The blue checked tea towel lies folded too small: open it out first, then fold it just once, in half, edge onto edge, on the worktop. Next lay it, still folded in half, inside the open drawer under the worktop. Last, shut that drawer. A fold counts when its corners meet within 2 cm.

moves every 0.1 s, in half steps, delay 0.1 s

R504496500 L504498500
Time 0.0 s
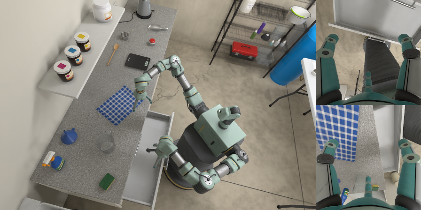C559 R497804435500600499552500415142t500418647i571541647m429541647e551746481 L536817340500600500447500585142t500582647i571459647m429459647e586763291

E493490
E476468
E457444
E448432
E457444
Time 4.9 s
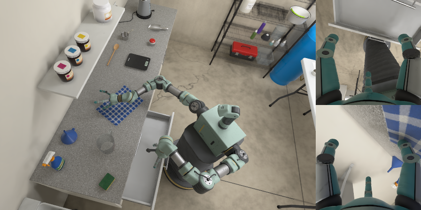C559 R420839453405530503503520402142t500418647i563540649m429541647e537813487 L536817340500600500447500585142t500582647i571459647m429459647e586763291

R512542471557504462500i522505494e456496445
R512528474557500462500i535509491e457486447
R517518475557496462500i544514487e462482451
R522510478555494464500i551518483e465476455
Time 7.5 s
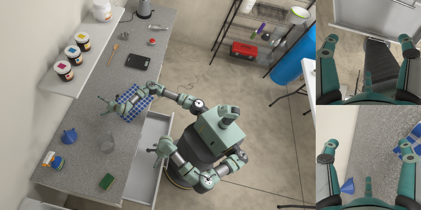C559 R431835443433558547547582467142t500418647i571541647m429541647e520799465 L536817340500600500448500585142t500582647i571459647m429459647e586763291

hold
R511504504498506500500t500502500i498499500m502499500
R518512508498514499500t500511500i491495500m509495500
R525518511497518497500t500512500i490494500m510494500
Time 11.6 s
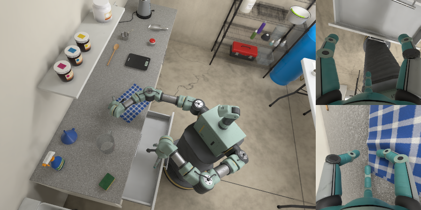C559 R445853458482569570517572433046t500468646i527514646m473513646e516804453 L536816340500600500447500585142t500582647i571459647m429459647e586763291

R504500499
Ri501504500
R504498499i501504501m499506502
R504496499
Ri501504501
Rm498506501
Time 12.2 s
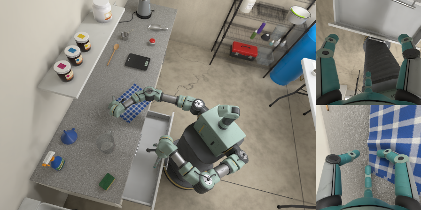C559 R445852458482569570517572433047t500468646i528516646m473515646e516804453 L536817340500600500448500585142t500582647i571459647m429459647e586763291

Rm498506501
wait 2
R505502497t500504500i496499500m504500500
R506506492i496498500m504498500
Rt500504500i496497500m504498500
R506506492t500504500i496498500m504499500
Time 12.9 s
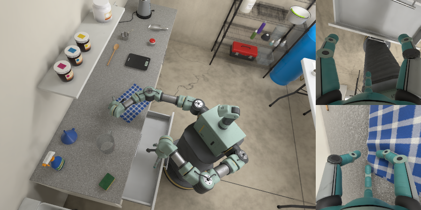C559 R445853457482569570517572433040t500471646i525514646m476513646e516804453 L536817340500600500447500585142t500582647i571459647m429459647e586763291

Rt500504500i496499500m504500500
R505502495t500504500i495499500m504500500
R505502495t500504501m504500501
R505502495t500504500i496500500m504500501
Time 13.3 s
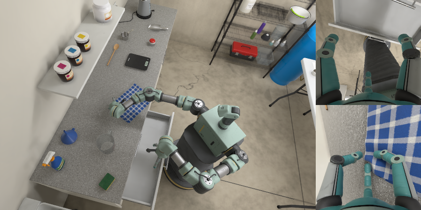C559 R445853457482569570517572433030t500476646i521510646m480509646e516804453 L536817340500600500447500585142t500582647i571459647m429459647e586763291

Rt500505500i496500501m504500501
R505502497t500506500i496500501m505500501
R505502497t500505500i495500500m505500500
R505504497t500505500i494499500m506500500
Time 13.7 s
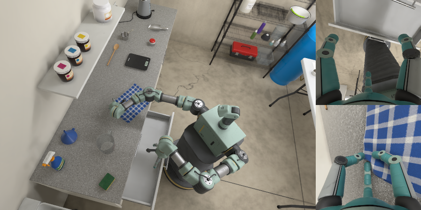C559 R445854456482569570517572433020t500483647i518507647m484506647e516804453 L536817340500600500448500585142t500582647i571459647m429459647e586763291

Rt500505500i494500500m506500500
Rt500505500i494500500m505500500
R504500499t500505500i494500500m505500500
Rt500505500i493500500m506500500
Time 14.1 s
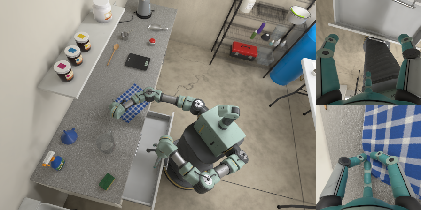C559 R445854456482569570517572433010t500488647i514505647m488504647e516805453 L536817340500600500448500585142t500582647i571459647m429459647e586763291

Rt500506500i493499500m506500500
Rt500507499i493499499m507499499
Rt500503499i492498499m506500499
Ri491498498m503501498
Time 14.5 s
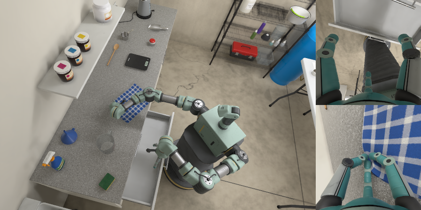C559 R445854456482569570517572433005t500491649i511504648m489503648e516805452 L536817340500600500447500585142t500582647i571459647m429459647e586763291

Rt500515492i483493490m517493490
Rt500525485i472487478m529486479
Rt500532478i467483468m537481468
hold
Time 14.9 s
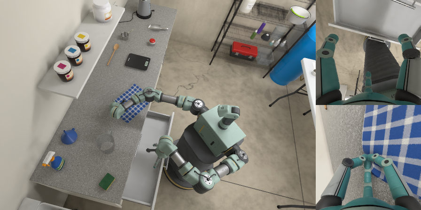C559 R445854456482569570517572433000t500492648i506500646m490503647e516805452 L536817340500600500448500585142t500582647i571459647m429459647e586763291

hold
R512478499
R520456499
R529436499
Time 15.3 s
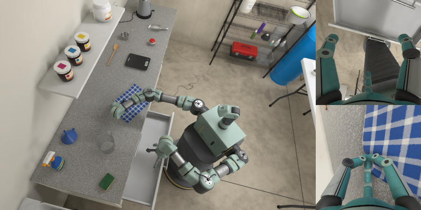C559 R446853456482569570517572433000t500493647i506501646m490503647e516804453 L536817340500600500448500585142t500582647i571459647m429459647e586763291

R531430499m536481469
R524448498
R514470499
hold
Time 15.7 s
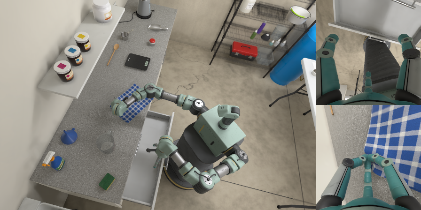C559 R450844456481569569517572433000t500493647i506501646m490503647e517800458 L536816340500600500448500585142t500582647i571459647m429459647e586763291

hold
hold
hold
R519468495505488503500e507484519
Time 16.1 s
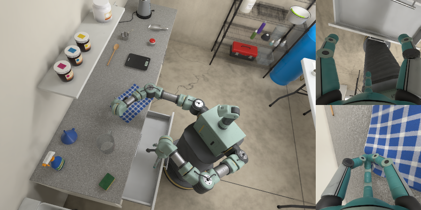C559 R449843456482569570517572433000t500493647i506501646m490503647e517799458 L536817340500600500447500585142t500582647i571459647m429459647e586763291

R533442492510476506500
R547416489514466509500
R553406488514462509500
R554404485516460508500e529456553
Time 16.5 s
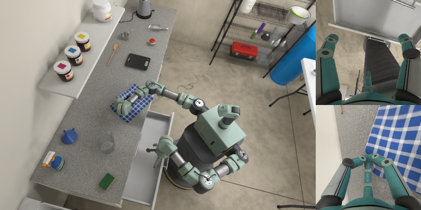C559 R454835455470565570523576440000t500493647i505501646m490503647e520795464 L536816340500600500448500585142t500582647i571459647m429459647e586763291

R552402486516458508500e533448552
R552402486518458508500e534446548
R551406488516462508500e532452542
R539432491512472505500e523468527
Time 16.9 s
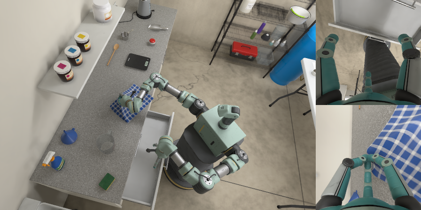C559 R461819452450556566532583454000t500493647i505501646m490503647e525787474 L536817340500600500447500585142t500582647i571459647m429459647e586763291

hold
hold
hold
hold
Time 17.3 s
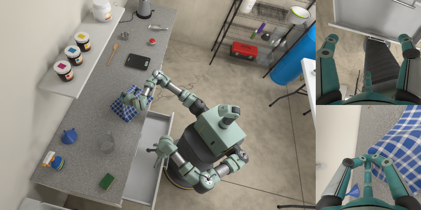C559 R464812452443553563535585460000t500493647i505501646m490503647e529783478 L536816340500600500448500585142t500582647i571459647m429459647e586763291

hold
R506494499
hold
hold
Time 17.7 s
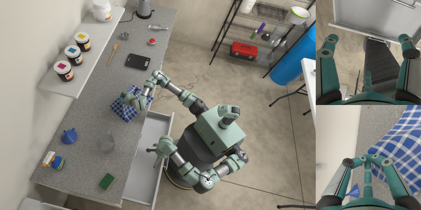C559 R464812452443553563535585460000t500493647i505501646m490503647e529783478 L536817340500600500448500585142t500582647i571459647m429459647e586763291

R504496499
R504492499
R509468494503492503500e505488505
R516438488503480505500e513480513
R524406480506470509500e520480522
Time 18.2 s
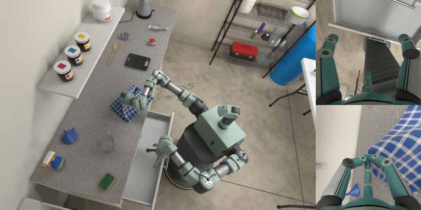C559 R464810451442552562535585461000t500493647i505502646m491503647e529782478 L536817340500600500447500585142t500582647i571459647m429459647e586763291

R527388477507464511500e522484526
R529378477507462513500e520494524
R529376477507460513500e520494522
R527374475507460513500e517494521
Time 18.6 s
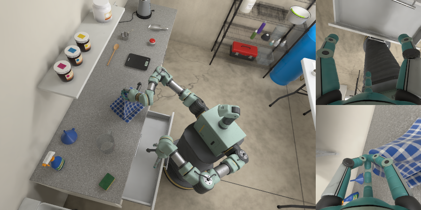C559 R468793447427546551537589472000t500493647i505502646m491503647e533779482 L536817340500600500447500585142t500582647i571459647m429459647e586763291

R527376475509460512500
R527376475508460515500
R529376475508458515500m536481468
R531376474506458515500
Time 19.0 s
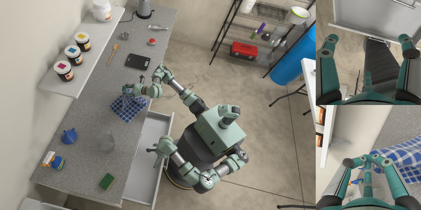C559 R471772443414539534536592484000t500494647i505502646m491503647e536778485 L536817340500600500448500585142t500582647i571459647m429459647e586763291

R535378473505458513500
R540380470503458514500
R542380470501460514500
R546382467499458515500
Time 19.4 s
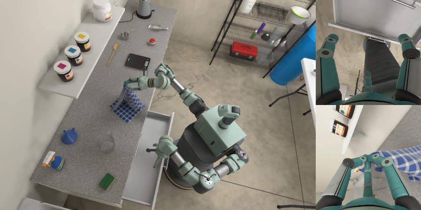C559 R476752438406532513531595495000t500494647i506502646m491504647e538775486 L536817340500600500448500585142t500582647i571459647m429459647e586763291

R546382467499458513500
R546384467499458513500
R544384467499458513500i468483470
R544384467499458515500
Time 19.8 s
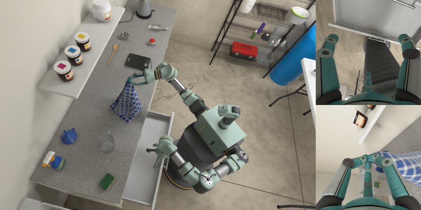C559 R483733432404525489525597501000t500494647i505502646m491504647e539770485 L536817340500600500448500585142t500582647i571459647m429459647e586763291

R544384467499458515500
R546382467497458515500
R548384466497458513500
R551388463495458514500
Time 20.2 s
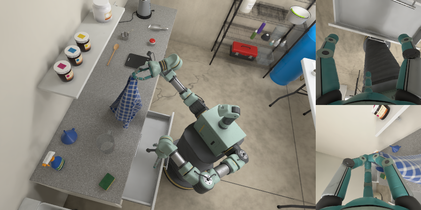C559 R489714426408518466517598505000t500494647i505502646m491504647e539764482 L536817340500600500447500585142t500582647i571459647m429459647e586763291

R557392462495458514500
R559400462495460512500
R561408463494462510500
R555418464494466508500
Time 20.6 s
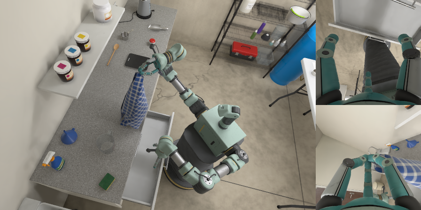C559 R498696419417511445509599506000t500494647i505502646m491504647e539756476 L536817340500600500448500585142t500582647i571459647m429459647e586763291

R552426467494470508500
R545434471494474508500
R541442474494476508500e507472478
R538448477495478505500
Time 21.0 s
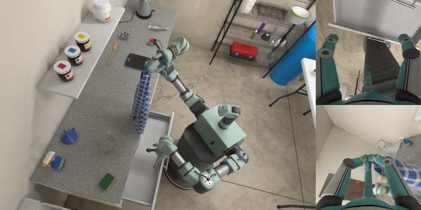C559 R506685413428506431504600504000t500494647i506502646m491504647e539749471 L536817340500600500448500585142t500582647i571459647m429459647e586763291

R534454480495480505500
R530458481497482505500
R527462483497486505500
R525464484497486503500
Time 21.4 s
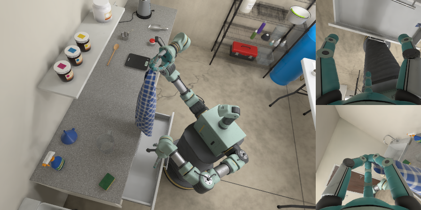C559 R511677410436502423501600501000t500494647i506502646m491504647e541744468 L536816340500600500448500585142t500582647i571459647m429459647e586763291

R523468486497488503500
R520476487497490503500
hold
hold
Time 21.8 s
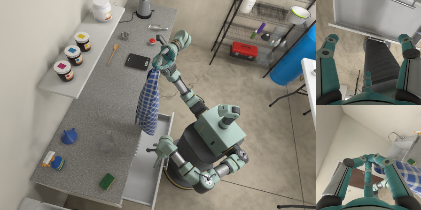C559 R515673407442500419500600500000t500494647i506502646m492505647e542741465 L536817340500600500448500585142t500582647i571459647m429459647e586763291

hold
R504496501
hold
hold
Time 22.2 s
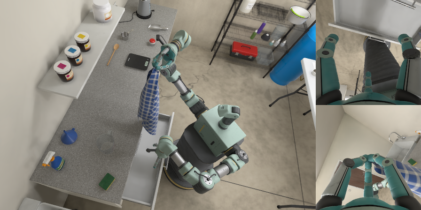C559 R514672407442499419500600499000t500494647i506502646m492505647e542741464 L536817340500600500447500585142t500582647i571459647m429459647e586763291

hold
hold
hold
hold
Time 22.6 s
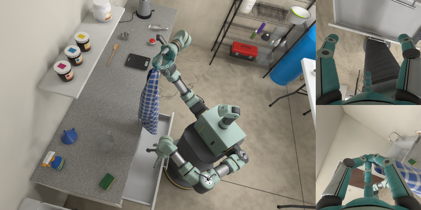C559 R514672407442499419500600500000t500494647i506502646m492505647e542741464 L536817340500600500448500585142t500582647i571459647m429459647e586763291

hold
hold
hold
hold
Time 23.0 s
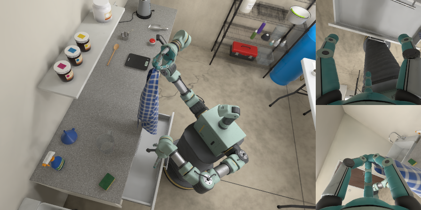C559 R514672407442499419500600499000t500494647i506502646m492505647e542741464 L536817340500600500448500585142t500582647i571459647m429459647e586763291

hold
hold
hold
hold
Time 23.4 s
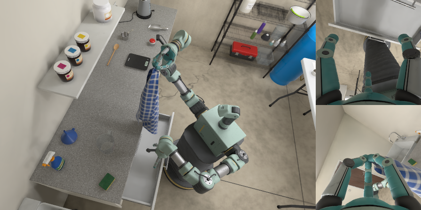C559 R514672407442499419500600499000t500494647i506502646m492505647e542741464 L536817340500600500448500585142t500582647i571459647m429459647e586763291

hold
hold
hold
hold
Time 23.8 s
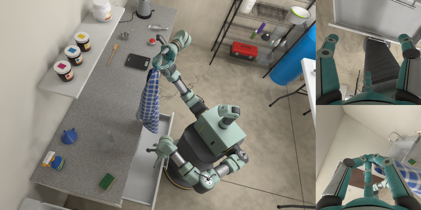C559 R514672407442499419500600499000t500494647i506502646m492505647e542741464 L536817340500600500448500585142t500582647i571459647m429459647e586763291

hold
hold
hold
hold
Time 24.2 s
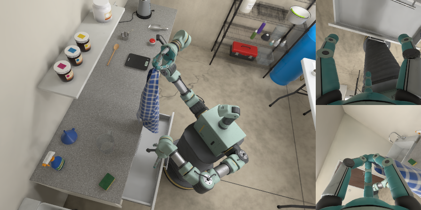C559 R514672407442499419500600499000t500494647i506502646m492505647e542741464 L536817340500600500448500585142t500582647i571459647m429459647e586763291

hold
hold
hold
hold
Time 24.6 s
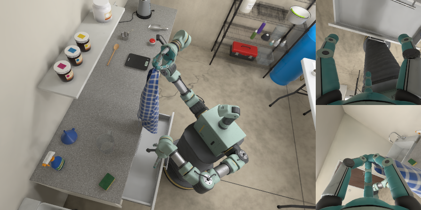C559 R514672407442499419500600499000t500494647i506502646m492505647e542741464 L536817340500600500448500585142t500582647i571459647m429459647e586763291

hold
hold
hold
hold
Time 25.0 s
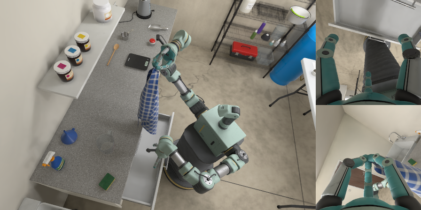C559 R514672407442499419500600499000t500494647i506502646m492505647e542741464 L536817340500600500448500585142t500582647i571459647m429459647e586763291

hold
hold
hold
hold
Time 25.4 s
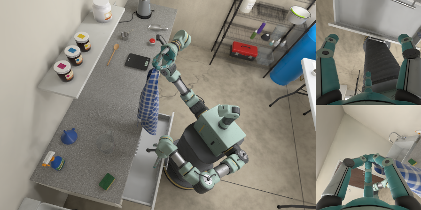C559 R514672407442499419500600499000t500494647i506502646m492505647e542741464 L536817340500600500448500585142t500582647i571459647m429459647e586763291

hold
hold
hold
hold
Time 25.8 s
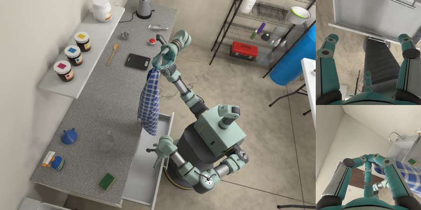C559 R514672407442499419500600499000t500494647i506502646m492505647e542741464 L536817340500600500448500585142t500582647i571459647m429459647e586763291

hold
hold
hold
hold
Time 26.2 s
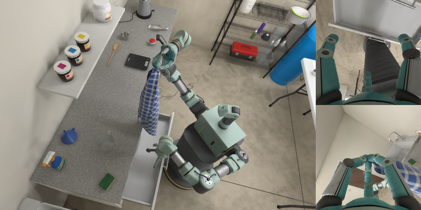C559 R514672407442499419500600499000t500494647i506502646m492505647e542741464 L536817340500600500448500585142t500582647i571459647m429459647e586763291

hold
hold
hold
hold
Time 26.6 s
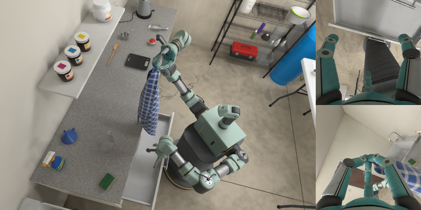C559 R514672407442499419500600499000t500494647i506502646m492505647e542741464 L536817340500600500448500585142t500582647i571459647m429459647e586763291

hold
hold
hold
hold
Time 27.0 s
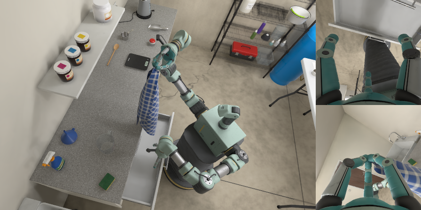C559 R514672407442499419500600499000t500494647i506502646m492505647e542741464 L536817340500600500448500585142t500582647i571459647m429459647e586763291

hold
hold
hold
hold
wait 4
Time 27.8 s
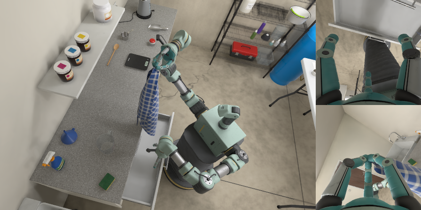C559 R514672407442499419500600499000t500494647i506502646m492505647e542741464 L536817340500600500448500585142t500582647i571459647m429459647e586763291

hold
hold
hold
hold
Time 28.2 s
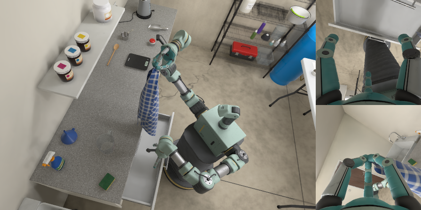C559 R514672407442499419500600499000t500494647i506502646m492505647e542741464 L536817340500600500448500585142t500582647i571459647m429459647e586763291

hold
hold
hold
hold
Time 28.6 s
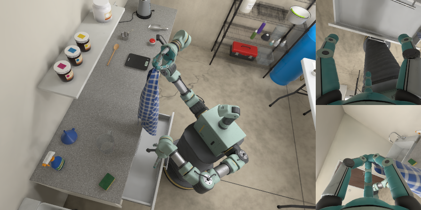C559 R514672407442499419500600499000t500494647i506502646m492505647e542741464 L536817340500600500448500585142t500582647i571459647m429459647e586763291

hold
hold
hold
hold
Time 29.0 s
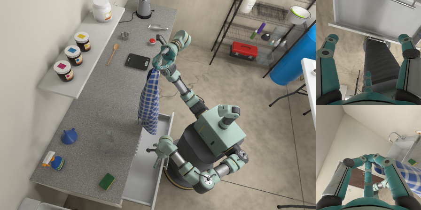C559 R514672407442499419500600499000t500494647i506502646m492505647e542741464 L536817340500600500448500585142t500582647i571459647m429459647e586763291

L502498500502500501500t500499500i499501500m501500500
L490498502514496505500t500491500i492505500m508505500
L475498506527492510500t500488500i490506500m510506500
L463496507538488514500t500489500i490505500m510506500
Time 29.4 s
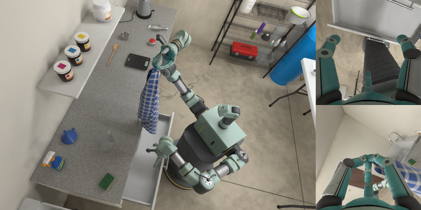C559 R514672407442499419500600499000t500494647i506502646m492505647e542741464 L535817341499600503447497585136t500576647i566462647m434462647e586764291

R505498497502500500500 L459496508542486515500t500492500i491505500m509505500
L458496506542486515500t500494500i490505500m510506500
L461498509542486515500t500495500i490506500m510505500
L461498509542488515500t500495500i491506500m510505500
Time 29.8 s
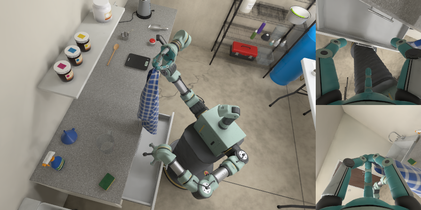C559 R515673407442500419500600500000t500494647i506502646m492505647e542741464 L527816343490596526442473577110t500565647i554469647m446469647e586773284

R504496501 L460498512542488515500t500493500i490506500m510506500
L457498510542486515500t500492500i496502500m504502500
L458500512542486515500t500492500i496502500m504503500
L458500514542486515500t500492500i497502500m503502500
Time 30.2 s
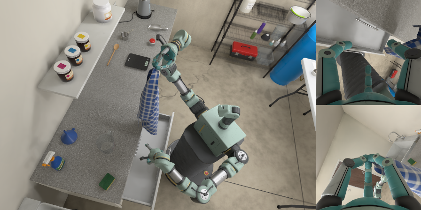C559 R514672407442500419500600500000t500494647i506502646m492505647e542741464 L520816345480586547440451563090t500556647i545474647m456474647e587785280

L459500518542488515500t500501500i496503500m504503500
L460502522542488515500t500491499i483510497m517510497
L459502526544486514500t500496500i499500500m500500499
L458504530544486514500t500489498i491505498m509505498
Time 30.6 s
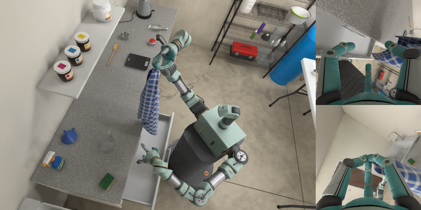C559 R514672407442500419500600500000t500494647i506502646m492505647e542741464 L512816349470570565440433544070t500549647i535480646m466480646e587797278

L458502530544486514500t500501500i508495501m492495501
L458504532543486517500t500502500
L458504532543486517500i507496501m493496501
L458504532542486515500
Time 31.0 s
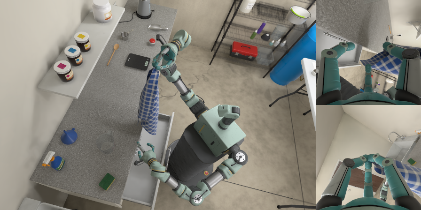C559 R514672407442500419500600500000t500494647i506502646m492505647e542741464 L504816355459549577444420521077t500547646i540477647m460477647e587812280

L456502533542486515500
L457504535542486515500
L457504535542486515500e496588569
L459504534542486515500
